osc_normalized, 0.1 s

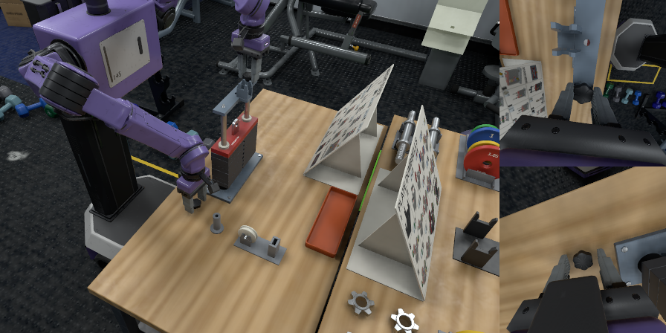R 481 -193 758, 0 0 -100, 12 99 0, 50. L 519 64 1080, 0 0 -100, -99 10 0, 32. Base. Camera 923 -804 1631, -29 66 -69, 90 44 5

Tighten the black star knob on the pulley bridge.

[0.000, 0.000, 0.000, 0.000, 0.000, 0.000, -0.07, 0.002, 0.001, -0.001, 0.001, -0.001, -0.308, 0.43, 0.000, 0.000, 0.000]
